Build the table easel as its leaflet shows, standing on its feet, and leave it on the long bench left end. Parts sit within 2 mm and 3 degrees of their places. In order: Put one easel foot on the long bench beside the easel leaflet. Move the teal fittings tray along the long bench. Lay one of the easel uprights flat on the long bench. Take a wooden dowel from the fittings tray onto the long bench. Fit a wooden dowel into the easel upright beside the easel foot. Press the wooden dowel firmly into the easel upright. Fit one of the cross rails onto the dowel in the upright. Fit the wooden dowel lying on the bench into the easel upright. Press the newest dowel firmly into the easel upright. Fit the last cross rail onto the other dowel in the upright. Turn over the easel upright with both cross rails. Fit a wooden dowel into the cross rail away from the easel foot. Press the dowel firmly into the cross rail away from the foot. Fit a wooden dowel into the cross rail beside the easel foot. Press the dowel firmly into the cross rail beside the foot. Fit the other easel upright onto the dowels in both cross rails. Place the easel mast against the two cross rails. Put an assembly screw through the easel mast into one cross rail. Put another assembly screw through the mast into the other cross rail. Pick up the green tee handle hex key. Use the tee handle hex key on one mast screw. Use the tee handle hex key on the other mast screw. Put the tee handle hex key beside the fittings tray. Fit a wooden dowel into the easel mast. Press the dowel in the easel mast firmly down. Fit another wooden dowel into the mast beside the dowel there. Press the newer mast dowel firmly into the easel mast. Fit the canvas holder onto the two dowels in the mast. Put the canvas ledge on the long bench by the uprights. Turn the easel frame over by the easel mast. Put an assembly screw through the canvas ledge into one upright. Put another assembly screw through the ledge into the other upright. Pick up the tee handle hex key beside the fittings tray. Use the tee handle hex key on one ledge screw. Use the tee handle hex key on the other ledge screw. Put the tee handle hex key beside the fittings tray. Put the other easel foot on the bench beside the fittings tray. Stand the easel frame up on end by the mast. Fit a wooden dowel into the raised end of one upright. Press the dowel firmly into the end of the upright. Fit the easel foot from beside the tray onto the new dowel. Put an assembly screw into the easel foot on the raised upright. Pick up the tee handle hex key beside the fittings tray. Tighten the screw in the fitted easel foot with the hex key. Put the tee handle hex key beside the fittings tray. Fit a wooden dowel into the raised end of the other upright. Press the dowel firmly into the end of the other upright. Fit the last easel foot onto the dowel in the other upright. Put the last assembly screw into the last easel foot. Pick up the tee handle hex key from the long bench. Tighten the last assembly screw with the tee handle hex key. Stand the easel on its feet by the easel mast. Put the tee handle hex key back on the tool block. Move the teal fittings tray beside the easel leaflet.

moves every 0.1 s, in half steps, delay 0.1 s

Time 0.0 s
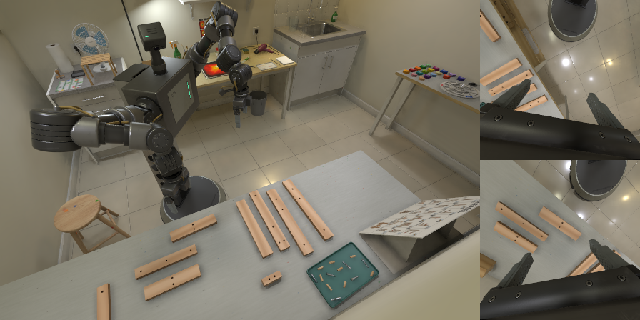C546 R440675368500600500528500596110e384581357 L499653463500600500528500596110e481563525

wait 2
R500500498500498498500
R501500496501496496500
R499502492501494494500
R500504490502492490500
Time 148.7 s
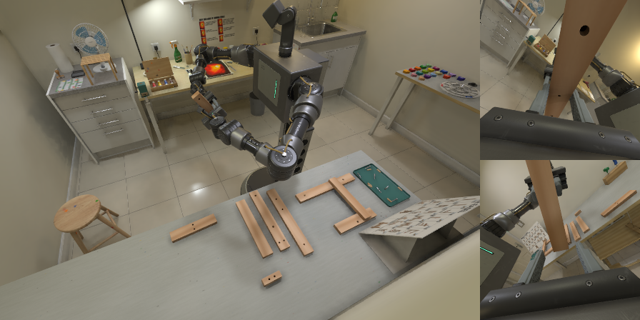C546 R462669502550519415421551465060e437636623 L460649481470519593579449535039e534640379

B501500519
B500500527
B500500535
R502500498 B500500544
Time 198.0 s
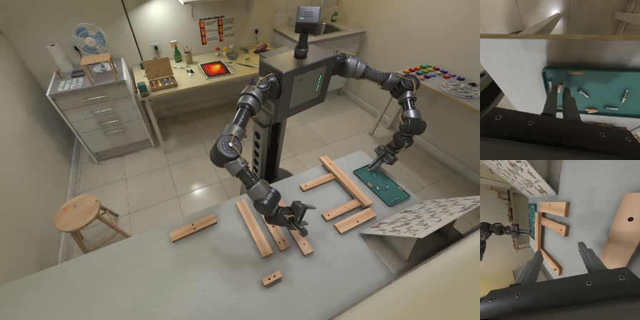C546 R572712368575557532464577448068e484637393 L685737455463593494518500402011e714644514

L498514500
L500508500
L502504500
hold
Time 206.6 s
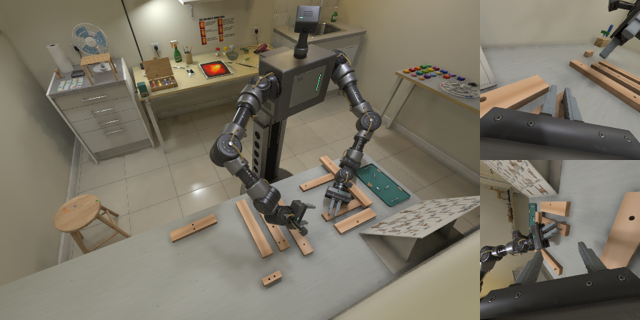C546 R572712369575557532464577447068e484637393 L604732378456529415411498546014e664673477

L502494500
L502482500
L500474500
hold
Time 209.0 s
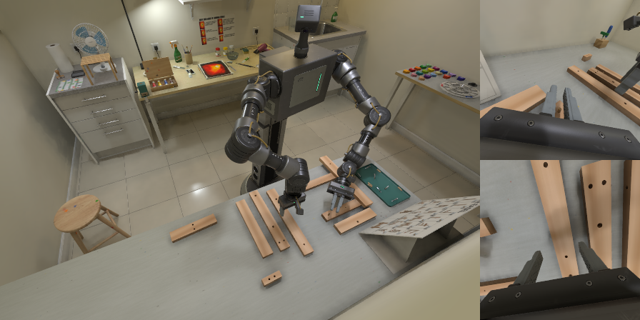C546 R553727381502600501407502463070e499624387 L604722378457533416411499546014e670664475

R497526504
hold
R500500502500500500500
hold
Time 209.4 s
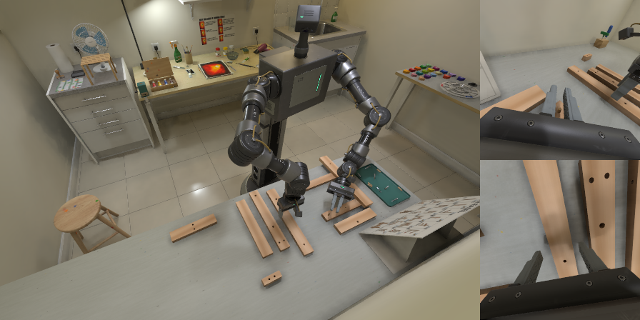C546 R552732382500600500407500463070e502628387 L604722378457533416411499546014e670664475

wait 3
R500500500
hold
hold
R500512500
R498526498
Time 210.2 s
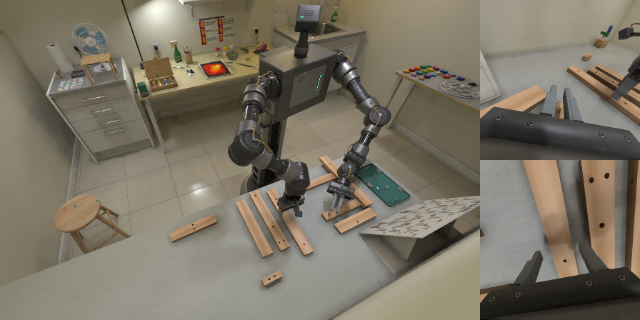C546 R552732382500600500407500463070e502627386 L604722378457533416411499546014e670664475

R498536498
R498538498
R500532500
R500520500
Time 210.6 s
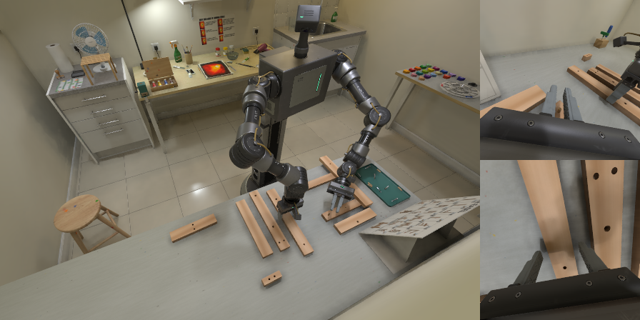C546 R552738381500600500407500463070e504632387 L604722378457533416411499546014e670664475

R500510500
hold
hold
hold
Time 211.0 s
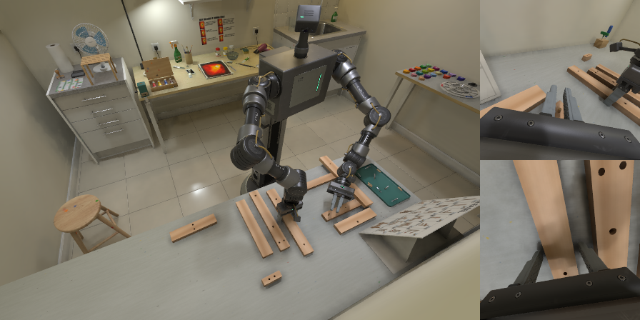C546 R552741381500600500407500463070e504633387 L604722378457533416411499546014e670664475

R500498500500500500460 L500500500500500500540
R500498500500500500460 L500500500500500500540
R500500500500500500460 L500500502500500500540
R500500500500500500460 L500500502500500500534
R500500502500500500460
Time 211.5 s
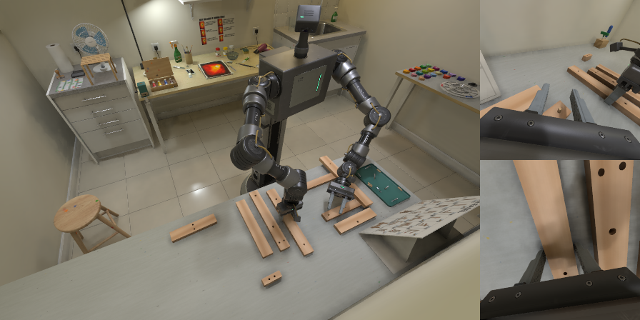C546 R552741381500600500407500463050e504633387 L604722378457533416411499546049e670664475

R500500502500500500490
R502492500500500500490 L503494505502500502500
R502478500500500500490 L509484516503502507500
R511456506501498494500 L520464536507504516500
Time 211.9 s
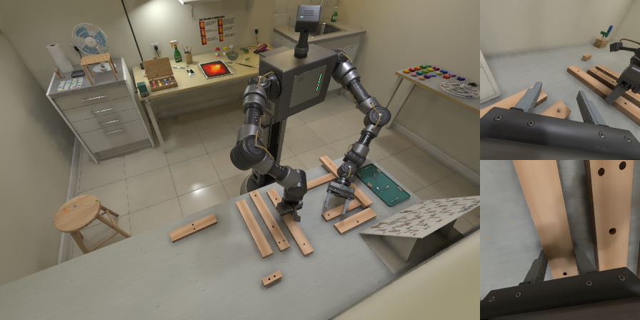C546 R552741381500600500407500463047e504633387 L604722378456533416411498546068e670664475

R523438520502494486500 L532442559512508524500
R546426539505490474500 L538422574515510531500
R570422553507486461500e447472511 L540414582516512535500
R584422564511482451500e447484513 L540410582518512538500
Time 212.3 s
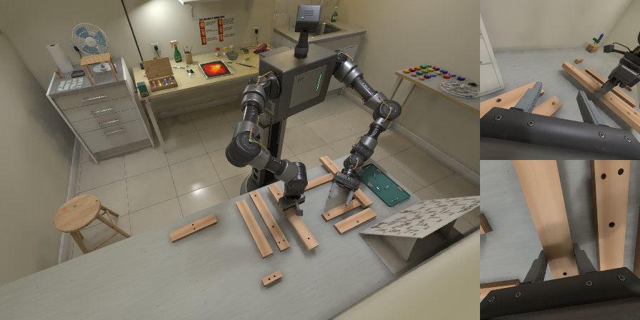C546 R557730384509600502409509460047e499628387 L610712388448532420414483548068e684657481

R587422570513482448500e444494516 L543408579518514538500
R587420572511482447500e452504516 L545408577518514538500
R586420576511480447500e459510515 L548408582518514538500
R584420574512480445500e467512512 L550410586518512538500
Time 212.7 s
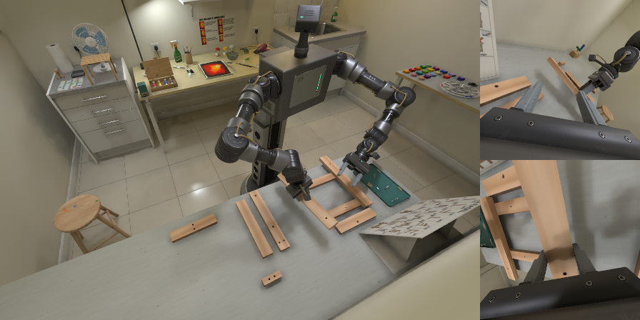C546 R573715398540591512423541451047e489626390 L618694404435526429426456551068e702647494

R582418574512482445500e474520512 L550408586518512538500
R582416574512482445500e484522507 L550404584518512538500
R580414573512480445500 L550404584518514538500
R580414573512480445500 L550408584518514538500e538468592
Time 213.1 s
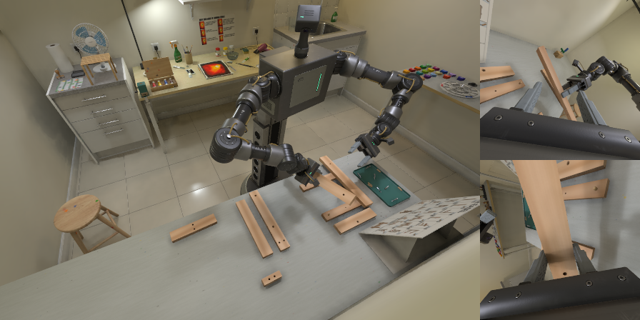C546 R590699412567570525449568447047e484629392 L628676421425516436444434549068e714638512

R582412576511480447500 L549412578518512538500e531472589
R582412576511482447500 L541426566515510531500e523480577
R580412573512482445500 L530444550510508524500e514484555
R575414570511482447500 L517466529505506515500e507494532
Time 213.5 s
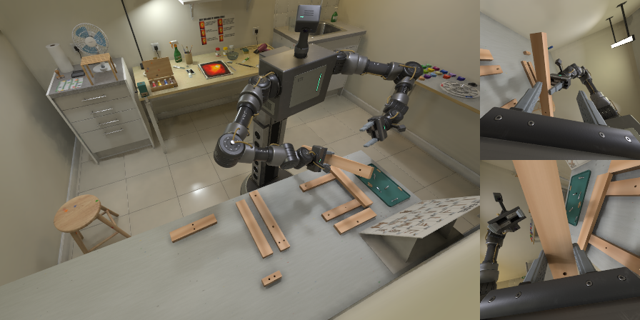C546 R606682427582540540484584448047e488635391 L637659436418504443466417544068e721632530

R571416568511482447500 L506484513
R561428558510484455500
R543448542508488469500
R522470522505494483500
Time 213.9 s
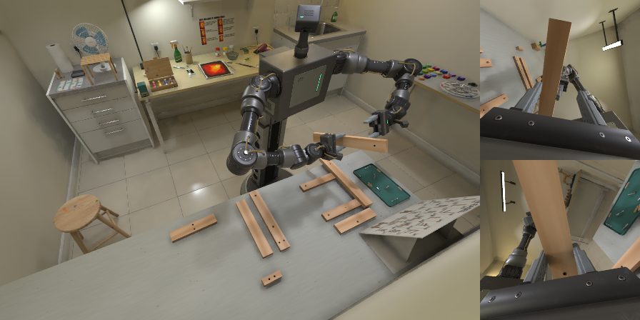C546 R619666441585508552519587455047e500645389 L639655440416500445472414543068e722631534

R508486512
R500496502501500496500
hold
hold
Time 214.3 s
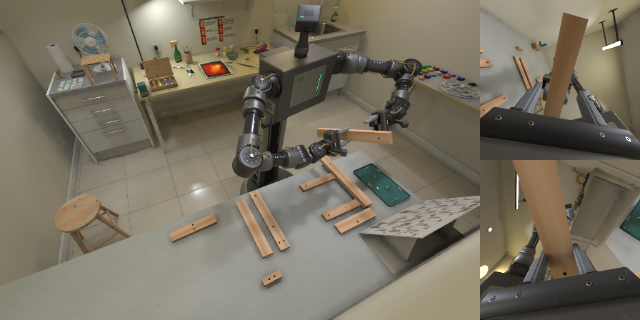C546 R622662443584500554528586457047e504648389 L639655440416500446472414543068e722631534

B500500499
B500500491
B500500475
B500500458
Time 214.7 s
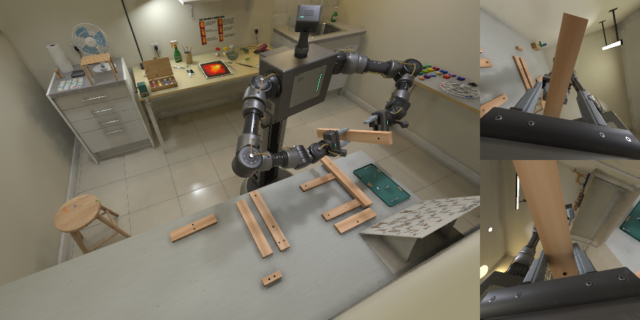C546 R621662443585500553527586457047e499648392 L638655439415500447473414543068e722631529

R494498497 L492500497 B500500445
B500500437
R496498499 B500500435
B500500438
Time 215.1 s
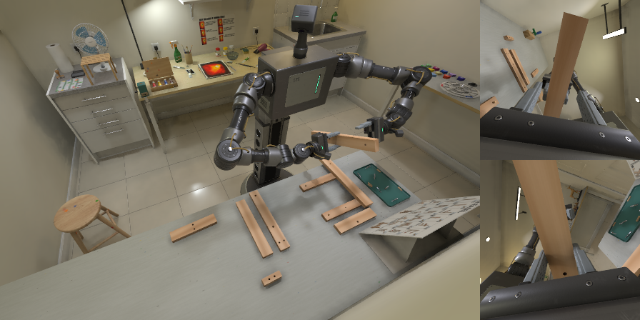C546 R605662434593500538519586453047e475648406 L620655427407500462481414547068e719632500

B500500446
B500500460
B500500476
R504498503
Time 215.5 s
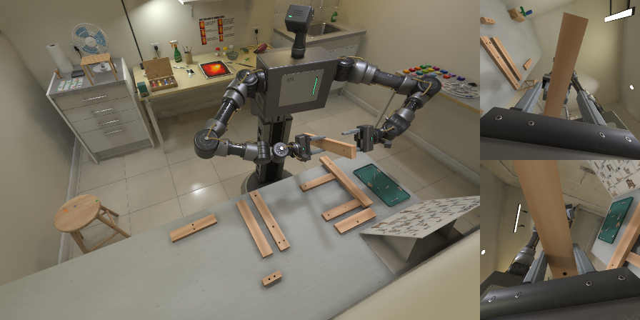C546 R591662429597500524512586451047e461648417 L605655420403500476488414549068e714632483

R506498503 L506500503
hold
R502500500
hold
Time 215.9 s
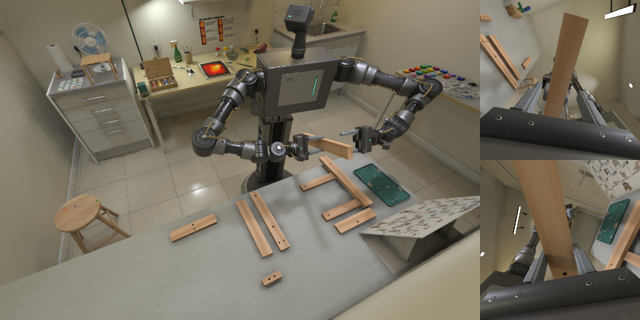C546 R590662429597500523512586451047e460648418 L605655420403500477488414550068e714632481

L498498500
hold
hold
hold
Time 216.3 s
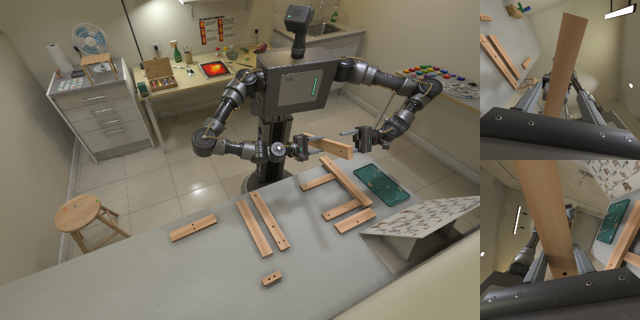C546 R590662429597500523512586451047e460648418 L604655420403500477488414550068e714631481

hold
hold
L492500499
L482500497
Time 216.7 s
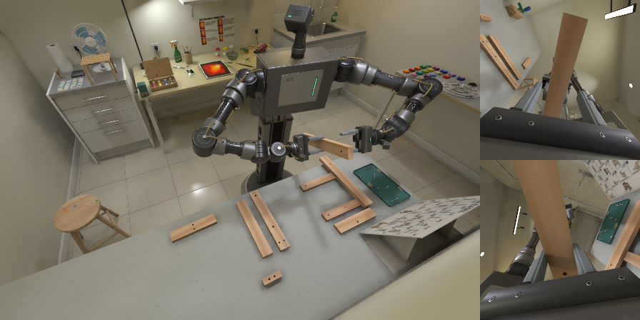C546 R590662429597500523512586451047e460648418 L604655420403500477488414550068e714631481

L467500494
L455502492
L447502491
L447500489
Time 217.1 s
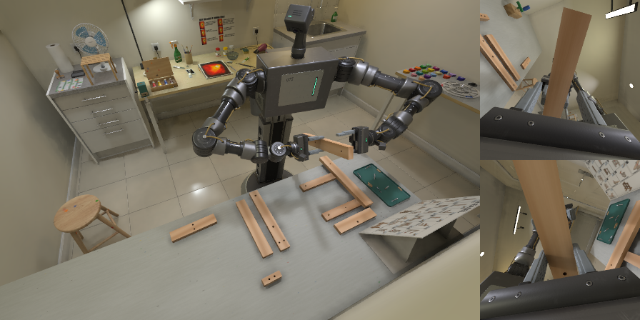C546 R590662429597500523512586451047e460648418 L598655419403500477488414550068e710633474

L459500491
L474500495
L488500500
hold
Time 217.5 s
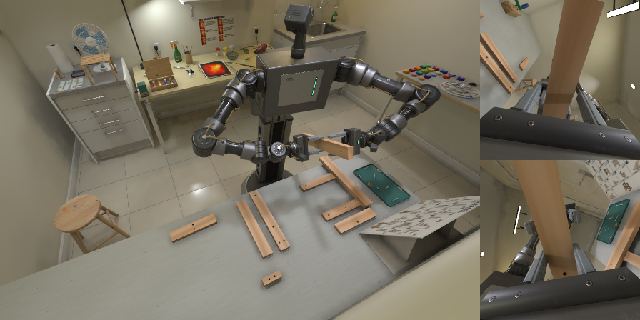C546 R590662429597500523512586451047e460648418 L590655417403500477488414550068e706634470

hold
hold
L500500500500500500460
L500500500500500500460
L500500500500500500460
